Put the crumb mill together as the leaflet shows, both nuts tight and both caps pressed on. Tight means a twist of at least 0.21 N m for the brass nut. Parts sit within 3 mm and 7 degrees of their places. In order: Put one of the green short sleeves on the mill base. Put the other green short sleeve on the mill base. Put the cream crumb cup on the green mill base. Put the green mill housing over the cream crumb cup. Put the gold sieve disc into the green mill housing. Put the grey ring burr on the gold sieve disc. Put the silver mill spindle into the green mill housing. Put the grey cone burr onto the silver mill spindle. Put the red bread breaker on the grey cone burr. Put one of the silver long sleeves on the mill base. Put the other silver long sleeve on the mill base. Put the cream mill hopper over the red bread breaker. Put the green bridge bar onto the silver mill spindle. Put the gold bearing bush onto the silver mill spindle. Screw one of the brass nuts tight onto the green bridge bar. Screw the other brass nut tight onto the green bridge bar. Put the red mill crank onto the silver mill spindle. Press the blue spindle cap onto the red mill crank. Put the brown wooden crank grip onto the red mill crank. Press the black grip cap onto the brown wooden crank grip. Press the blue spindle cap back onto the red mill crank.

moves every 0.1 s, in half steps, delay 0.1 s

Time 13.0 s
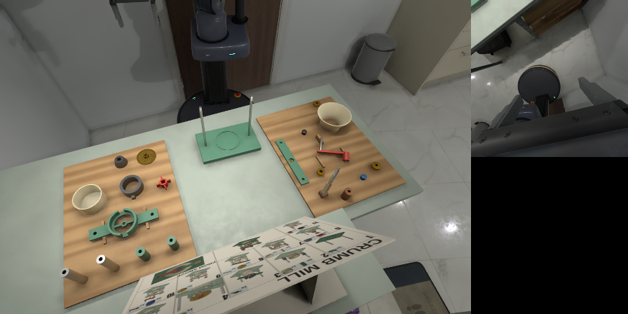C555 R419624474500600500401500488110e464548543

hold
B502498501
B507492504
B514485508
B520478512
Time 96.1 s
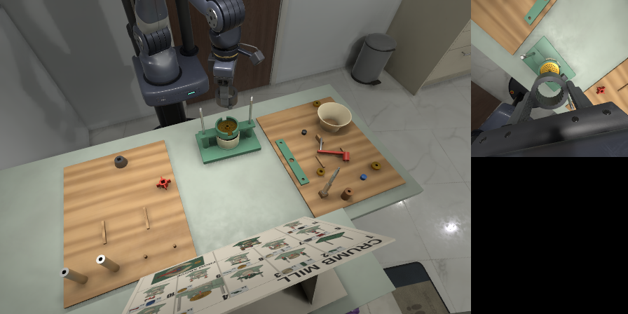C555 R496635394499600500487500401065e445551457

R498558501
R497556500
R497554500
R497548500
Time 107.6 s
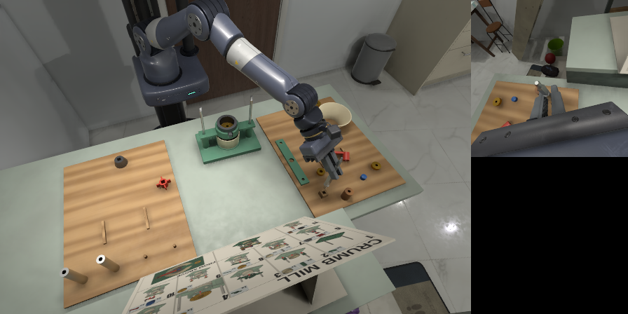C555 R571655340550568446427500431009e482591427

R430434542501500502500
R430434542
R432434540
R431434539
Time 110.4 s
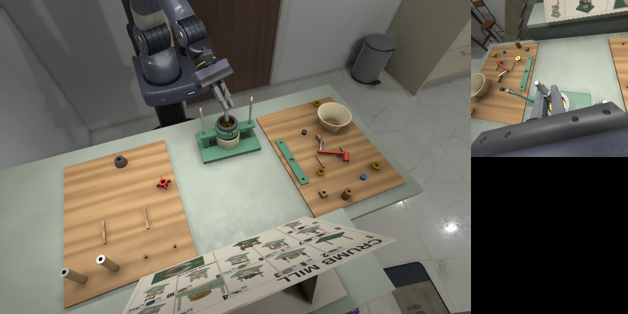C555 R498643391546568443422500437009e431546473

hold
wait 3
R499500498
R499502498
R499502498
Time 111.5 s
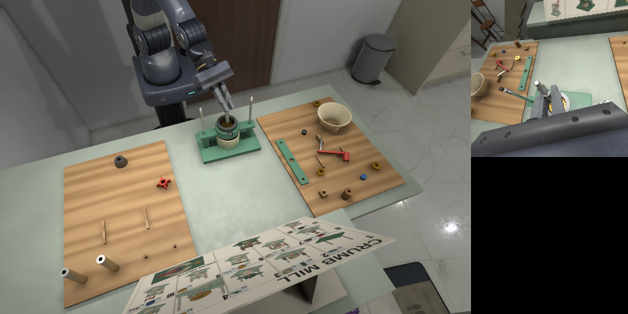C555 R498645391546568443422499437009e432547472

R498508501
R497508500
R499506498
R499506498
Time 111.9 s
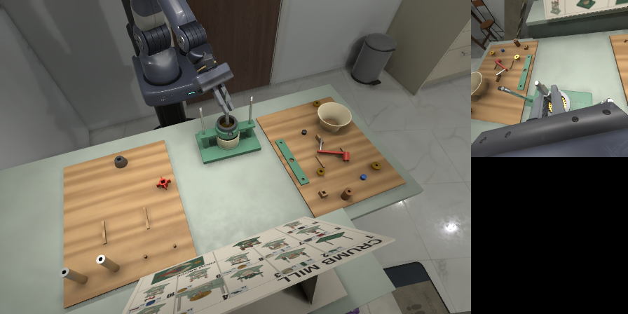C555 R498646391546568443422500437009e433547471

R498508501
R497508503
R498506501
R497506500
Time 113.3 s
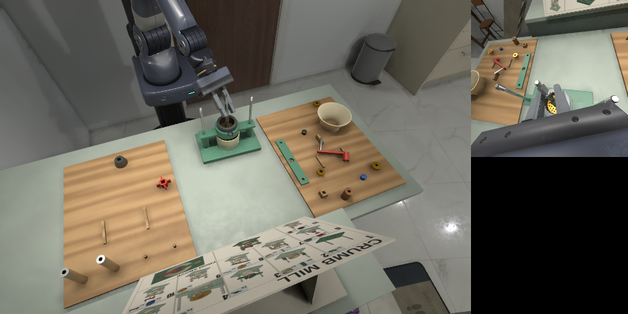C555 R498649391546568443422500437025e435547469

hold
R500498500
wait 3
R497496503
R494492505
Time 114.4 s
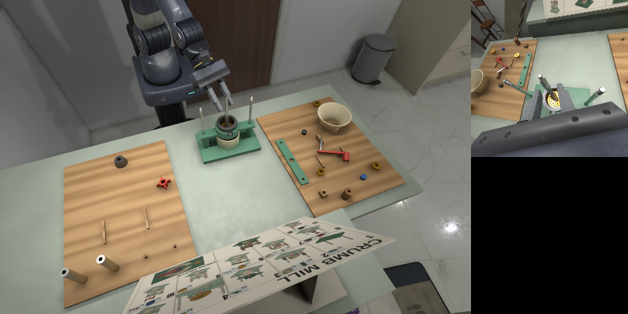C555 R495645395546568443422499437030e430546474

R458464525504504502500
R447468522507508505500
R431474515508514506500
R417480505509518508505
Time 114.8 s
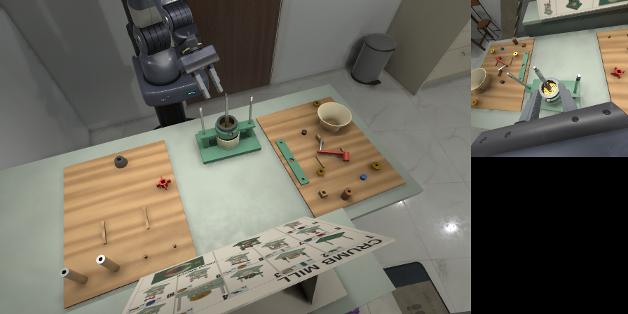C555 R485637400542571443419500441035e420546487

R418486497511524506500
R424494489508528506500
R431502478503532503500
R437510473500534500500
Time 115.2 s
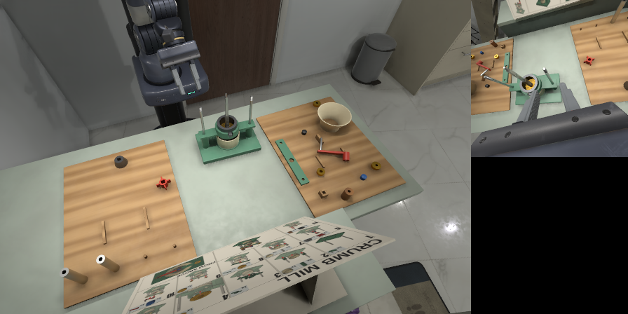C555 R466635398526576441409500459040e416548497

R440512470500536500500
R441512469498536501504
R441512469498536501500
R444510469498536501500
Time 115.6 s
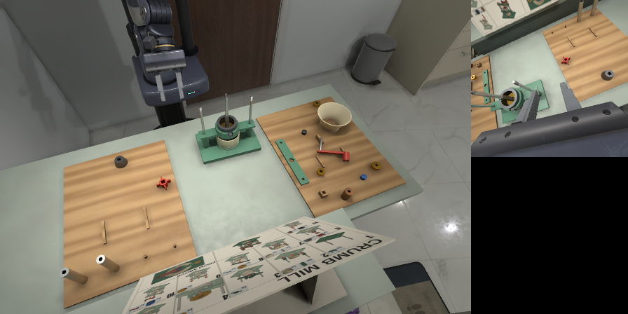C555 R455637393512576436402500482044e418547496

R444510469498536501500
R443512470500536500500
R444512472499536498500
R442510473497534500503
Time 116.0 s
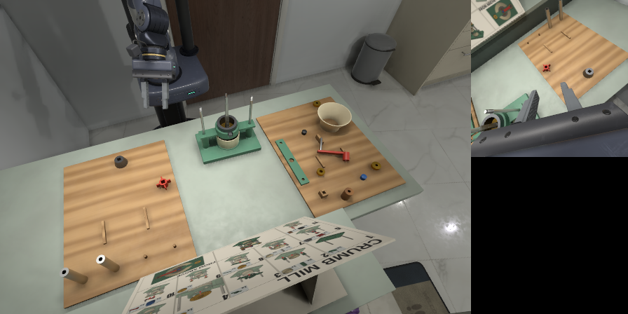C555 R442640386494576435400500509044e421546490

R441512474498534501500
R441512474498534501500
R441510474498532501500
R442510476498532501503
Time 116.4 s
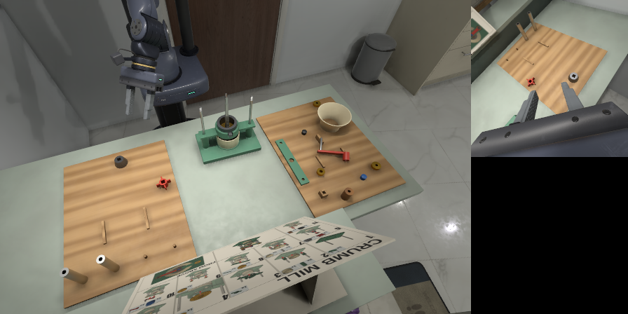C555 R429643381478575438406500534047e424546482

R444514475498530501500
R449520475498526501500
R457532481500520500500
R465542488500514500500
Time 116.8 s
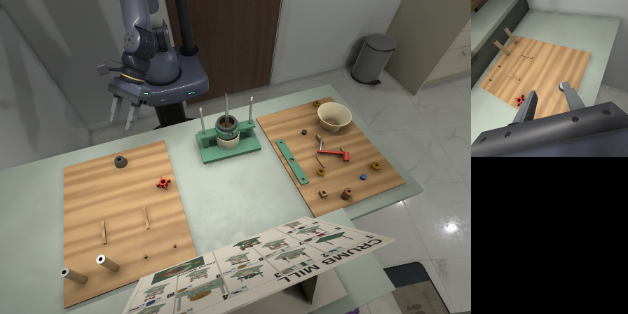C555 R418647375464574443415500553050e427546472

R470550489500510500500
R472552490500508500505
R474552488498508501500
R474552491498508501500
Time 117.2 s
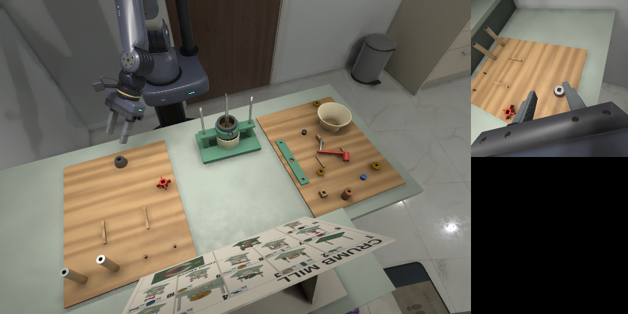C555 R411658372460574446420500560055e428549459

R474554491500508500500
R475550490500508500500
R481546493500506500500
R486544496500504500500
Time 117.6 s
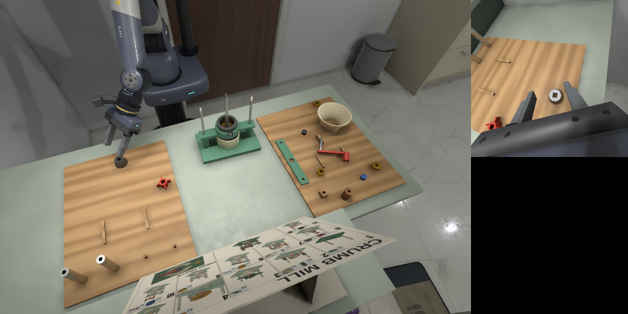C555 R406670370457574449424500564055e428553445

R492540497500502500503
R497536500
R498532501
R498526501500500500495
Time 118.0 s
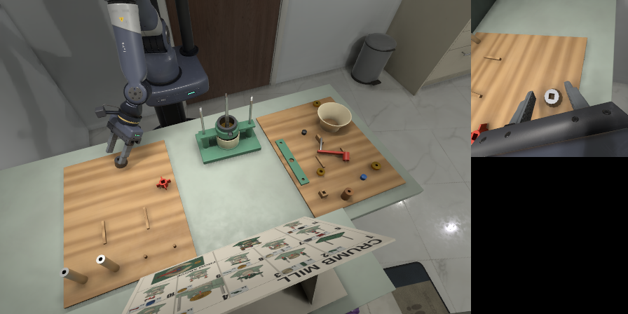C555 R404678370456574450424500565058e428558436

R500518500
R500508500
hold
hold
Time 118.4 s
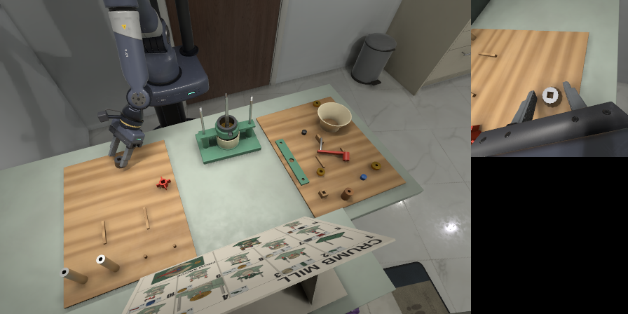C555 R404682369456574450424500566053e428560432

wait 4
R501500502
hold
hold
hold
R500500500500500500494
hold
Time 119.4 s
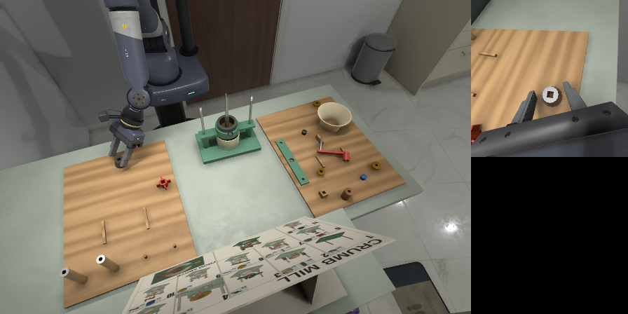C555 R404682370456574450424500566053e428560432

R498498501500500500494
R498498501500500500494
hold
R500500500500500500494
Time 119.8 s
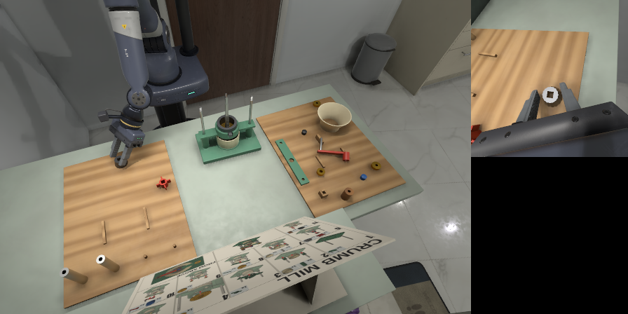C555 R404682370456574450424500566041e428560432

hold
R500500503499500498494
hold
R498500501500500500500
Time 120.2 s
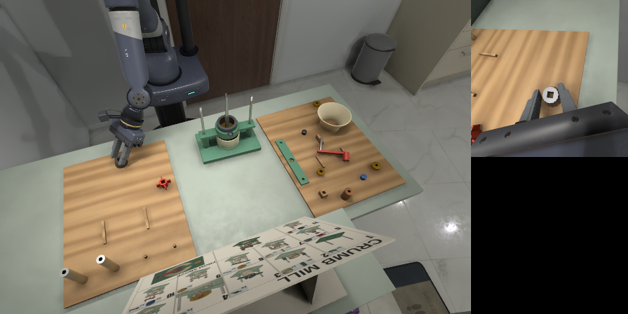C555 R404682370456574449424500566034e428560432

hold
R500500500500500500494
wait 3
R500498500
R500492500
R501486502500500500504
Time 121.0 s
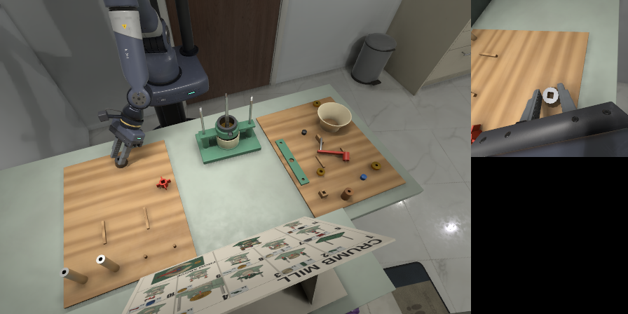C555 R404682369456574449424500565033e428560432

R500482503500500500504
R500480500500500500504
R500480500500500500504
R500484500500500500504
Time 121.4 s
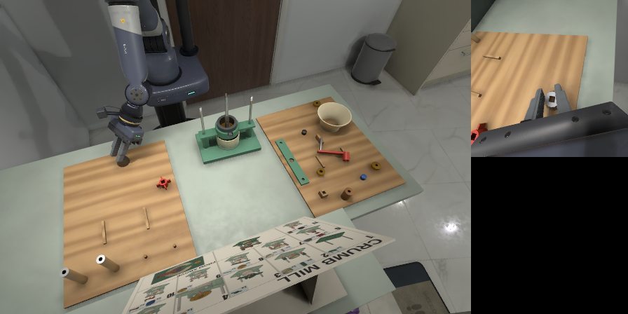C555 R405678370456574449424500566023e428558435

R498490501500500500504
R498494501500500500504
R500498500500500500504
R500500500500500500504
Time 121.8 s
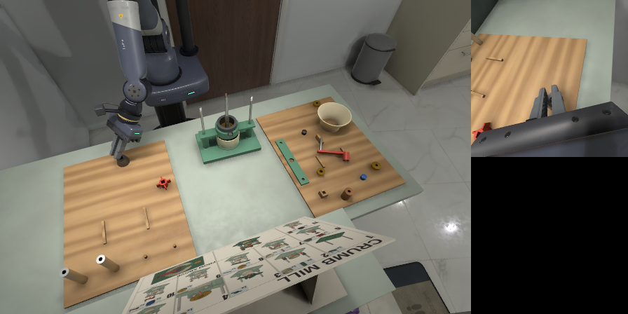C555 R405676370456574449424500565011e428557438

R500500500500500500504
R498498501500500500504
R498498501500500500504
R498500501500500500490
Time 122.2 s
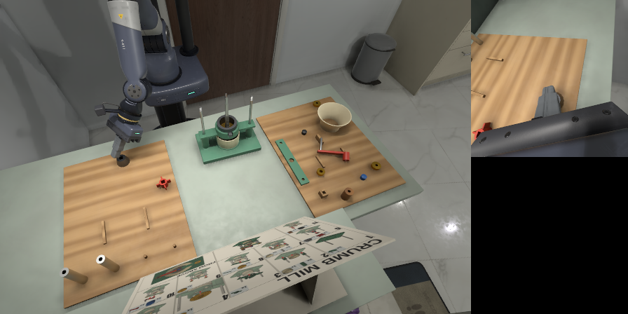C555 R405676369456574449424500565000e428557438

R500500500500498500500
R500500500503496500507
R500498500507490499500
R501498502511484498509
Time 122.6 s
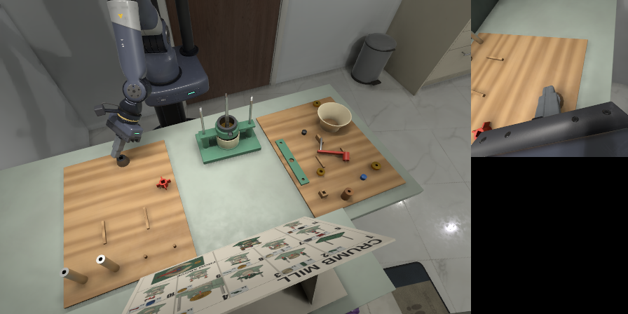C555 R405676369457575450423499564002e427556438

R501498502514480498500
R501498502514478498505
R501498502514478498500
R501498502516478497504
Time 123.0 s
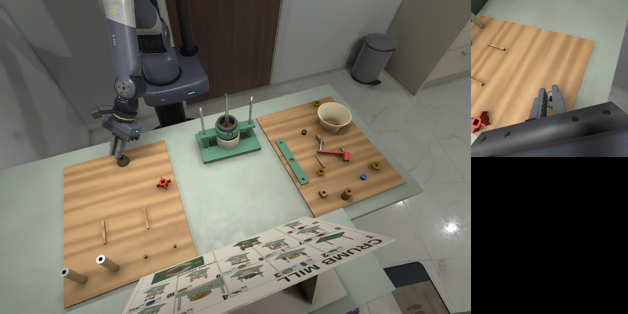C555 R405675369465580451415494552013e425555440

R503498500516478497500
R501498502514478498504
R501500502514478498500
R501498502516478500505
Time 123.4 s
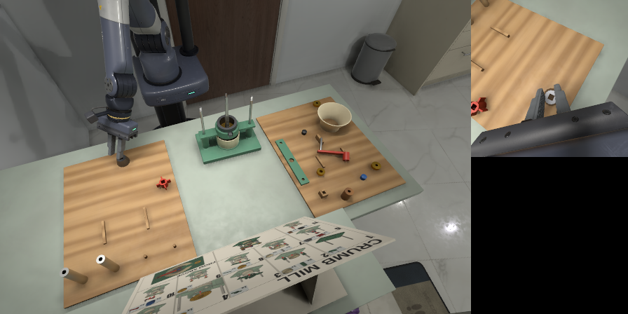C555 R406675370474586456408491537021e423554442

R503498503517478498500
R503498503516476497504
R500498503514476498500
R501498504514478498504
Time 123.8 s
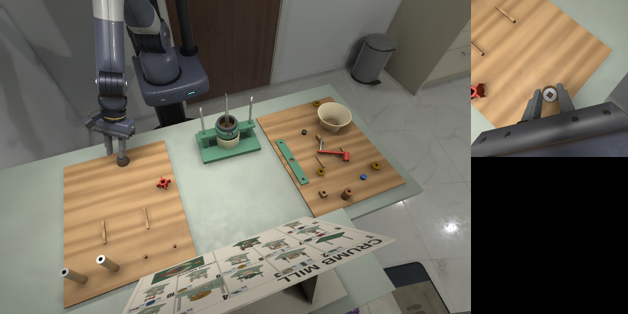C555 R406675370482591463403489520030e421554443

R503498503516478497500
R503498503516478497504
R503498503514478498500
R503498503516478500505
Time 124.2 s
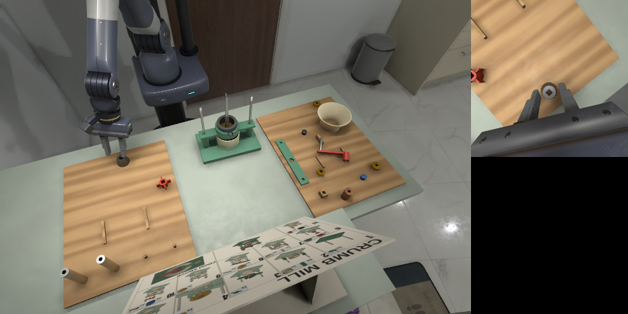C555 R406674370490595471401490501038e420555442

R500496503517478498500
R498496504516478497504
R500498506514478498500
R501498504514478498504
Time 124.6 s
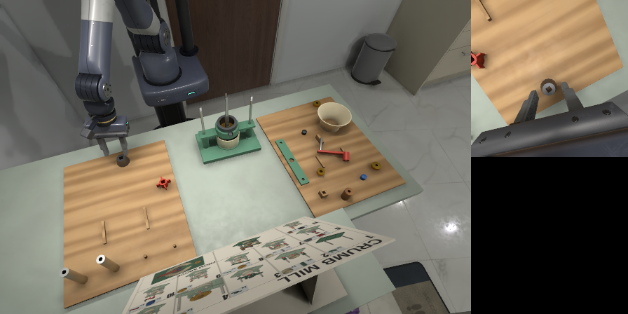C555 R407674371495598482402492483047e418556440

R500496503514478498500
R500496503514478498504
R501498504514480498500
R500502503514482498500
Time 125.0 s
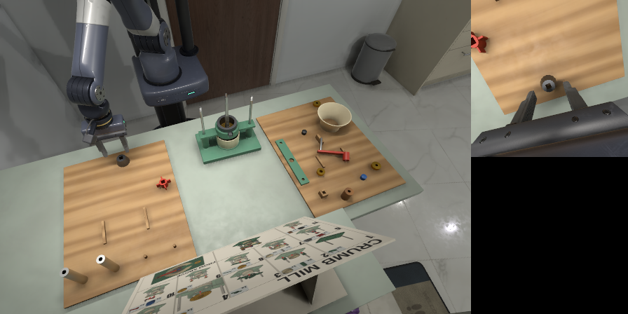C555 R407673372499600492406496466055e418557437

R500512503510486499500
R500522503504492499500
R501528502
R500534503500500500504
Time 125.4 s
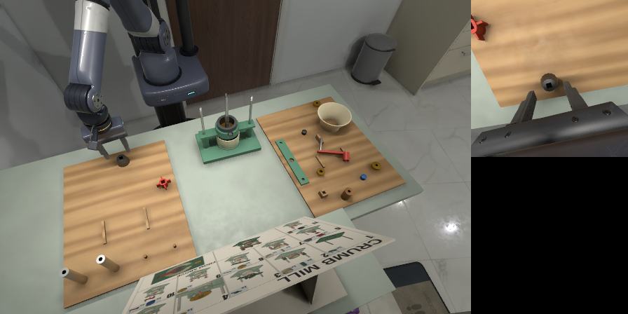C555 R407676372500600499410500456055e417560434

R500532500
R500528500
R501518502500500500497
R500508503
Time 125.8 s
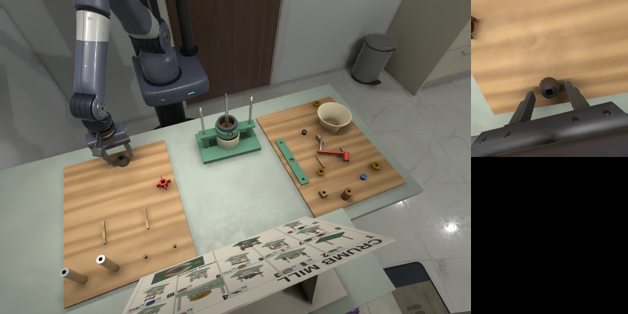C555 R407683372500600500410500456059e416563429

hold
hold
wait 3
R501498502500500500497
hold
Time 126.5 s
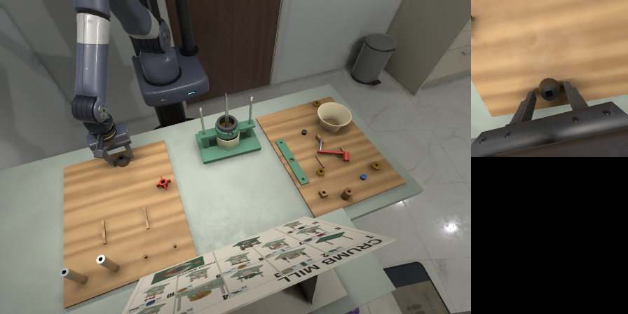C555 R407684372500600500410500456056e416563429

R500500500500500500497
hold
R498500501500500500497
hold
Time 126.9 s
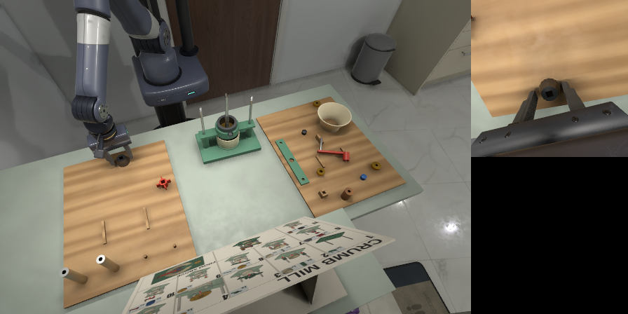C555 R407684372500600500410500456047e416563428

R500498503500500500497
hold
R500498500500500500497
R500500500
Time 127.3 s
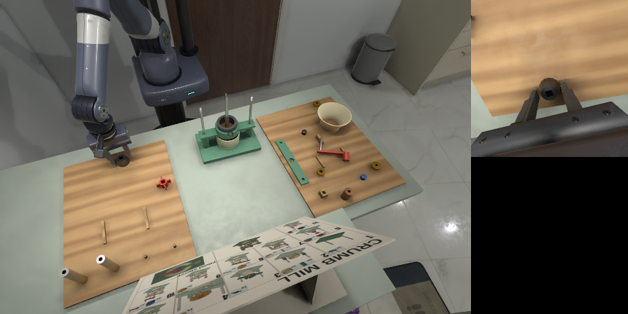C555 R407684372500600500410500456044e416563429

R500500500500500500497
hold
R500498503500500500497
hold
